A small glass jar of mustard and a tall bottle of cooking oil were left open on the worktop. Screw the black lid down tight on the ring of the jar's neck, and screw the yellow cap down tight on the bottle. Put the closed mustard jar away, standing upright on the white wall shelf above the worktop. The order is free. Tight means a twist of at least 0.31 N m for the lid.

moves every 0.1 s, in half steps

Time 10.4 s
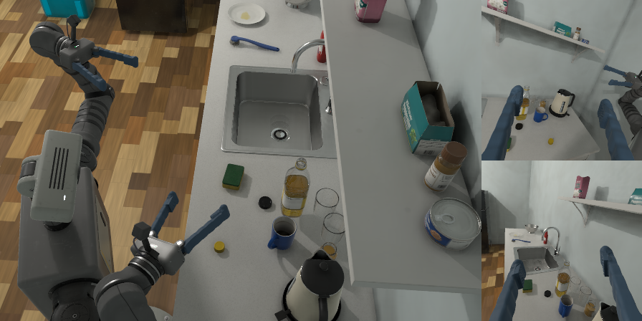C552 R485701380550507586583467455124e489755276 L426701483588507453455486412124e383774540

hold
E505491
E516470
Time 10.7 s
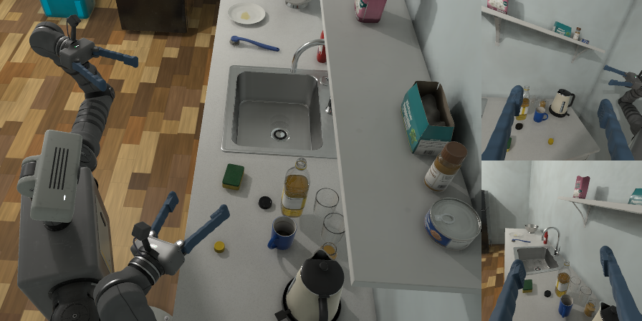C552 R485701380550507586583467455124e489755276 L426701483588507453455486412124e383774540

E528450
E531444
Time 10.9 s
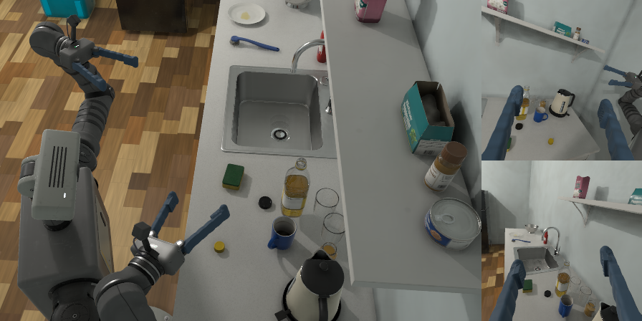C552 R485701380550507586583467455124e489755276 L426701483588507453455486412124e383774540

E523459
hold
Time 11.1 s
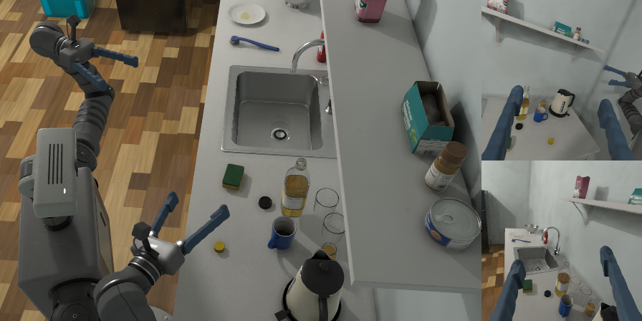C552 R485701380550507586583467455124e489755276 L426701483588507453455486412124e383774540

hold
hold
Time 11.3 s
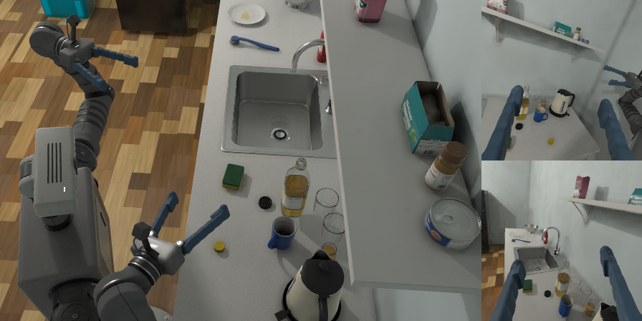C552 R485701380550507586583467455124e489755276 L426701483588507453455486412124e383774540

hold
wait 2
E500503
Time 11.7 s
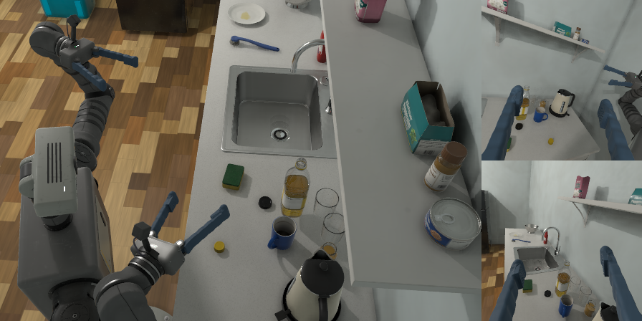C552 R485701380550507586583467455124e489755276 L426701483588507453455486412124e383774540

E500521
E500551
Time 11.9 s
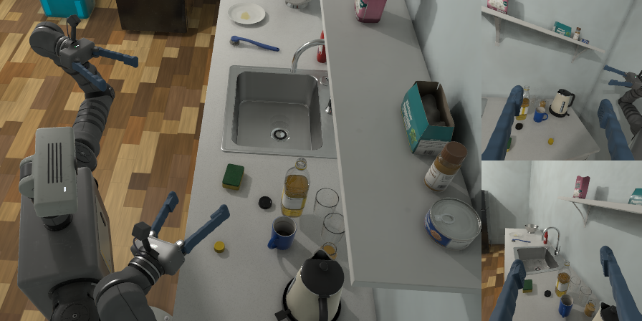C552 R485701380550507586583467455124e489755276 L426701483588507453455486412124e383774540

E500585
E500608
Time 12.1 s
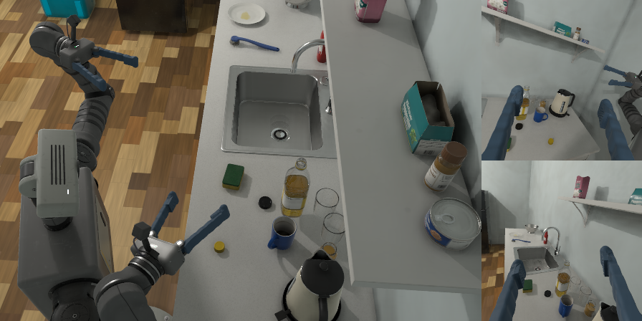C552 R485701380550507586583467455124e489755276 L426701483588507453455486412124e383774540

E500614
E500598
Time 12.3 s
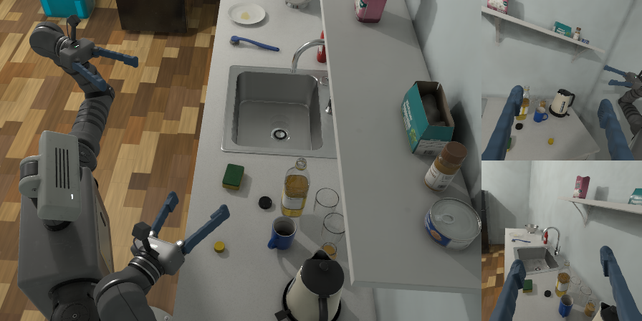C552 R485701380550507586583467455124e489755276 L426701483588507453455486412124e383774540

E500565
hold
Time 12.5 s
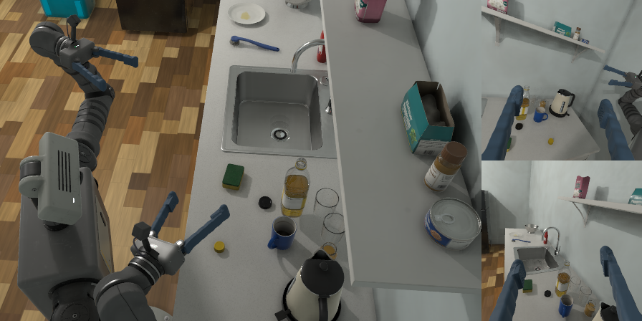C552 R485701380550507586583467455124e489755276 L426701483588507453455486412124e383774540

hold
hold
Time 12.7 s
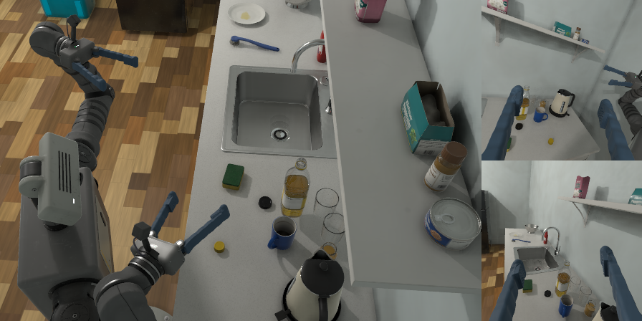C552 R485701380550507586583467455124e489755276 L426701483588507453455486412124e383774540

hold
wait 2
R532512498494494507500 L522528496490500516460
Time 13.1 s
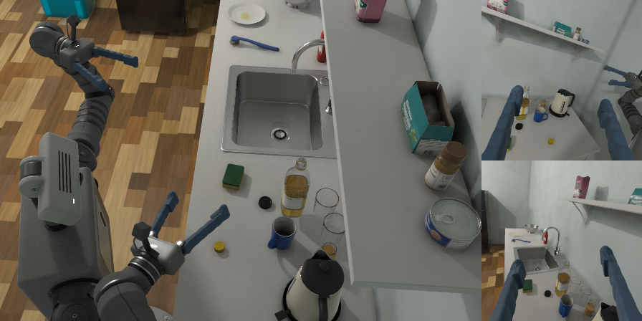C552 R485701380550507586583467455124e489755276 L426701483588507453455486412124e383774540

R563524496488490513500 L545556494481498532460
R601540494480484521500 L573586489470496550460
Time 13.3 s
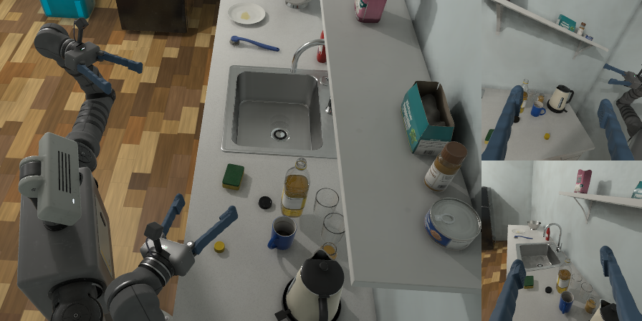C552 R491703380547513588586469459124e489758276 L430706482587513453457476413123e384775540

R617548496477482525500 L586602488466492557500
R622554500474480526500 L590610487464490563460
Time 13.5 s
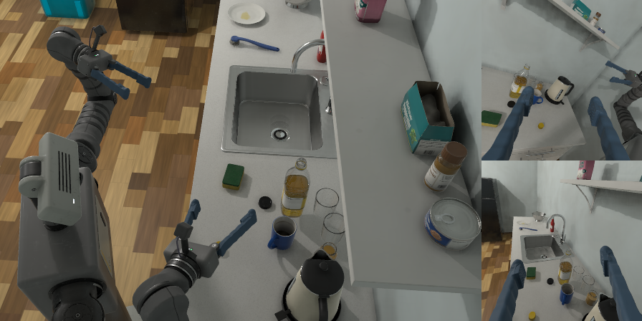C552 R501707380540522589590473466124e488761276 L438715481585523453464460416079e385778540

R623562506474482526500 L593614486464486565474
R617572519477488525500e523510531 L593614486466482565500
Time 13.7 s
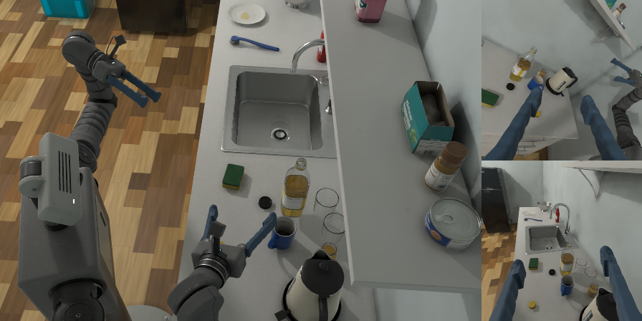C552 R512712380533532589594477474124e489763277 L446724480581534453476445420066e385780539

R609580534479492523500 L590612487466478565500
R594588550484496521500 L590612487468474564500
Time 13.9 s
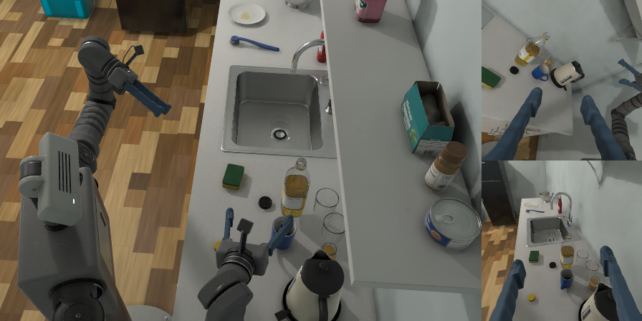C552 R521719383528539588596483477124e492763280 L454734479577544454493434425066e384780539

R581594561488500515500 L592612488468472564500e488470505
R565598573491504512500 L592612488471470563500e494454509
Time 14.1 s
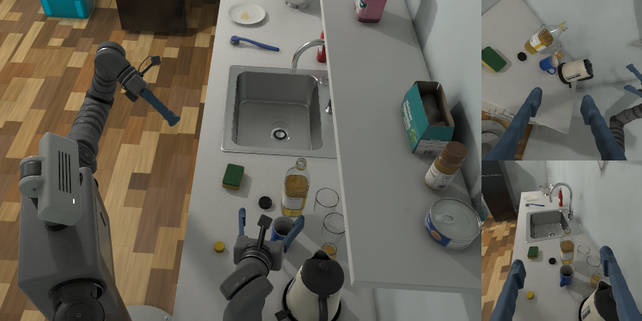C552 R528727388525543586597486479124e494765284 L461743477571554455512428431066e382778540

R550600582495508509500 L592612490473466563500e521458508
R540602590498510508500 L590612489475462562500e559474504
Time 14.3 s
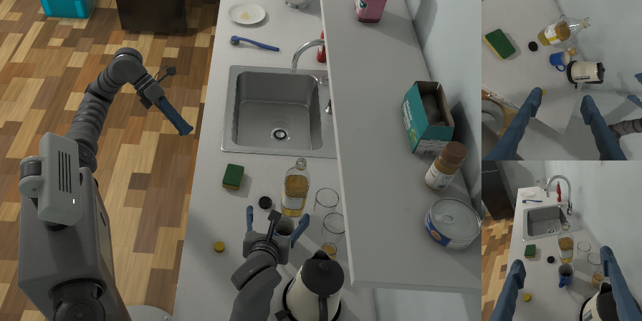C552 R532736395526546585597489477124e496768288 L469753477564564457532427439066e383774540

R533600592501510504500 L589612485478460560500e592490498
R531600593501510504500 L587612476482456559500
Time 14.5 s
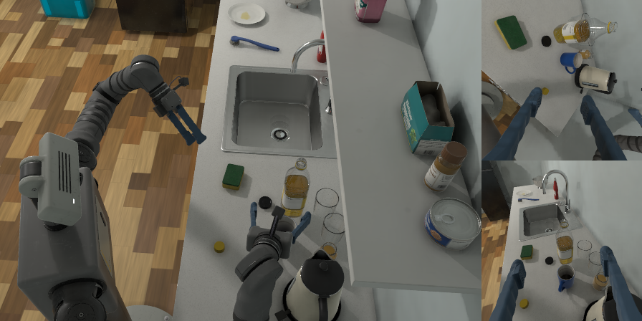C552 R535744403527546584596491474124e498773292 L477763475556572459551431449066e390773540

R530600595503510505500 L581614468486454558500
R529600593503512505500 L573614453491452556500
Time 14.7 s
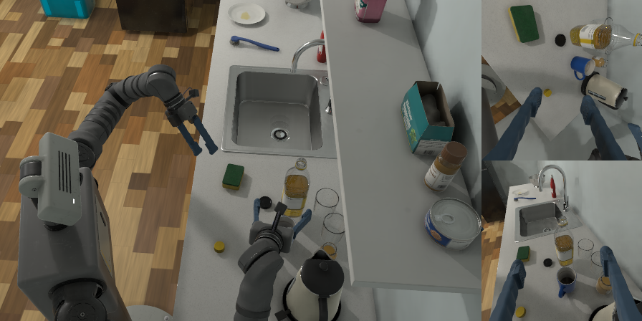C552 R538753411529546584596492471124e499778297 L483772472548579463568439460066e400773539

R529600593503512505500 L563612442496452555500
R529598593501510504500 L549610426501452552500
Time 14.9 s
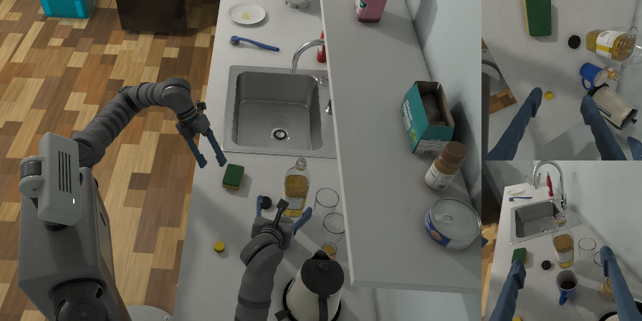C552 R540762419531547583595494468124e500782302 L489782467539586467582451471066e411775536

R530598595501510504500 L537604415505452549500
R530600595503510505500e501562575 L524600403509454542500
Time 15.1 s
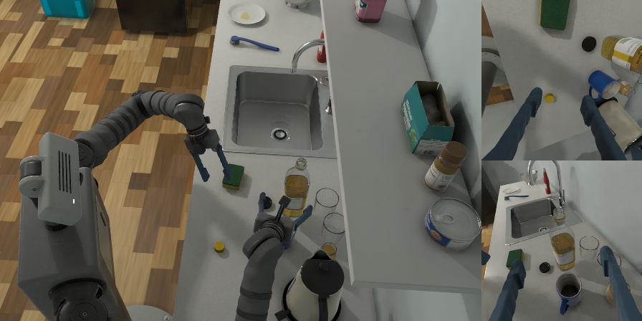C552 R543770427532547582594495466124e500787307 L492791460530592474592464482066e423776532

R530600595503512503500e496564578 L514594396512456539500
R529600593503512505500 L506590392515458535500
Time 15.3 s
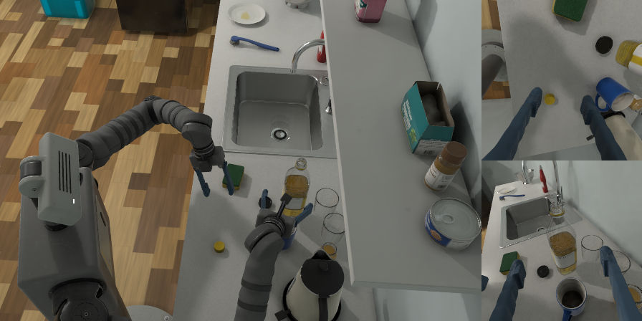C552 R545779435534547582593497463124e500792314 L493799451523595480597476493066e433777526

R529596591503510505500 L503588389516458533500e613490412
R526586580503510503500 L503588389516458531500e608480407
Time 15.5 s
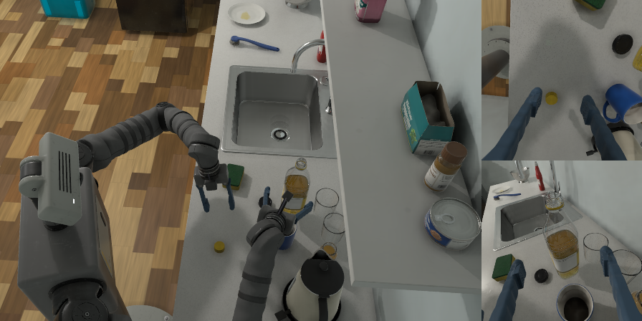C552 R548787443535547581592499461124e500796320 L493807442515598487599486504066e444777518

R522570566501508502500 L502586391517460529500e599478402
R514544541 L501576403516464525500e585482407
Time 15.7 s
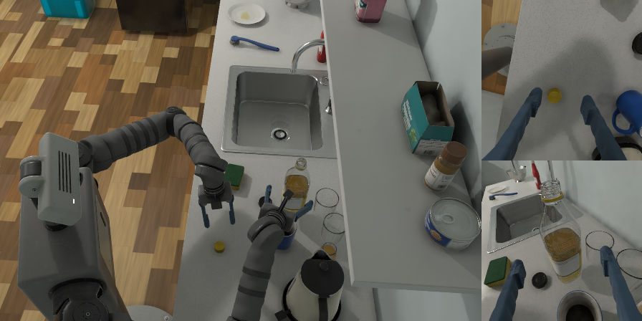C552 R549793448536547580591500459124e499800326 L493814432507600494599494516066e452775510

L500562421515470521500e566488416
L498538452
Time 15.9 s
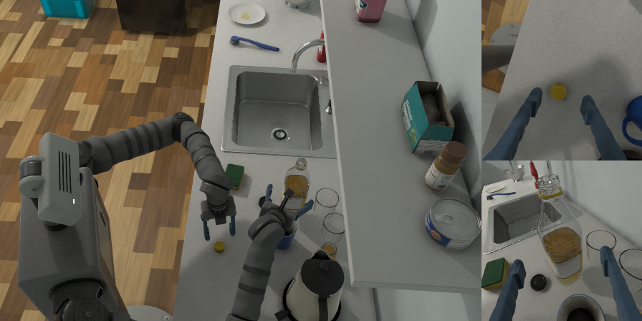C552 R550794450537547580591500458124e498801328 L493818427502600498597498522066e459773502

L500518475
L500504494500498500500
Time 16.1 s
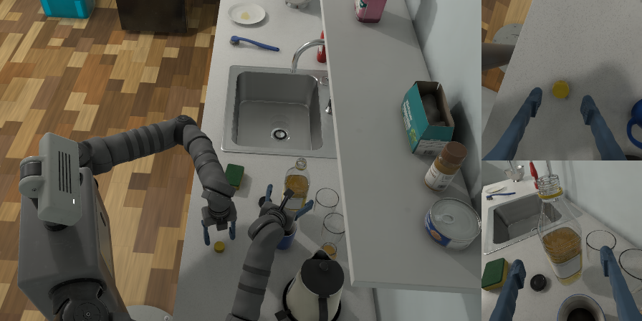C552 R550794450537547580591500458124e498801328 L493820424500600500597500526066e461773499

hold
R500500500
hold
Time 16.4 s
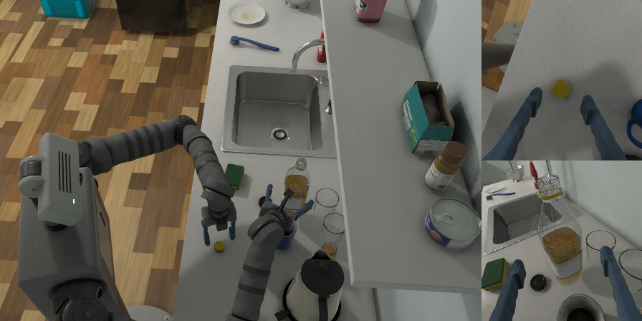C552 R550794450537547580591500458124e498801328 L493820424500600500597500526066e461773499

R507508514 L500514500
R521524539 L501536498
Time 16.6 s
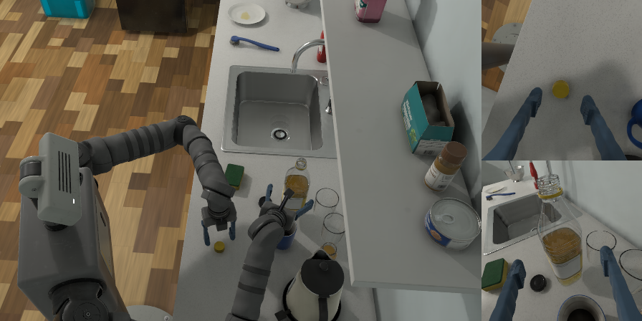C552 R551795450537547580591500458124e498801328 L493821424500600500597500526066e461773499

R531540562 L499554498
R535546576 L501558498
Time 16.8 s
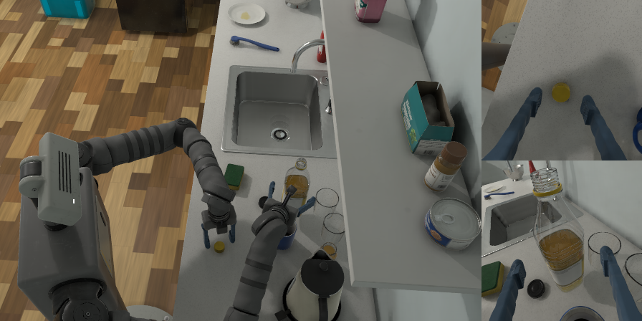C552 R553799456536548580591500458124e498801333 L493826424500600500597500526066e461776499

R534544573 L501552498
R530538566 L501546498
